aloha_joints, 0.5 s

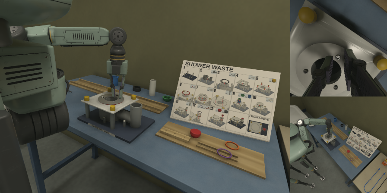R joints -76 111 72 120 63 94 -81, 601 68 970, 0 0 -100, 54 -84 0, 20. Torso joints 619. Base. Camera 40 -398 1252, 81 46 -37, 52 -85 7
[-1.326, 1.937, 1.264, 2.094, 1.101, 1.635, -1.408, 0.17, 0.619, 0.000, 0.000, 0.000]

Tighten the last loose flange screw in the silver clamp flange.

[-1.312, 1.968, 1.293, 2.073, 1.092, 1.603, -2.580, 0.17, 0.618, 0.000, 0.000, 0.000]
